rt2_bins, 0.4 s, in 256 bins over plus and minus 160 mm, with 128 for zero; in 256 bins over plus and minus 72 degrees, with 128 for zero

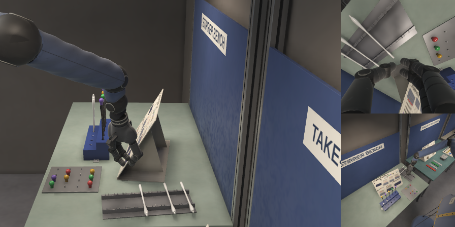R 686 -416 149, 22 23 -95, -60 80 5, 9, tips 0 -16 176, 15 15 178, -15 15 178. Base. Camera 268 -1819 866, 36 87 -34, 93 -37 3

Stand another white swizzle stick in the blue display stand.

0 145 80 97 109 141 178 240 128 128 128 128 128 128 128 128 128 128 128 128
